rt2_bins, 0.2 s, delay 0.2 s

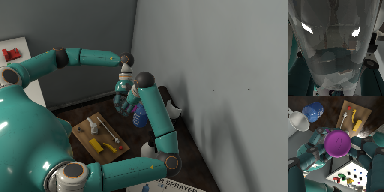R 449 -44 1028, 2 25 -97, -93 -36 -11, 45, tips 0 -29 144, 12 36 147, -12 29 146. L 443 -23 931, -49 -68 -55, 85 -51 -13, 0, tips 0 6 141, 12 -1 142, -12 0 142. Base. Camera -138 -643 2300, 42 39 -82, 78 -62 11

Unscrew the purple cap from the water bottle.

0 128 128 128 128 128 128 96 128 117 128 128 130 128 128 132 128 128 128 128 128 128 128 255 128 127 127 128 128 128 128 129 128 128 128 128
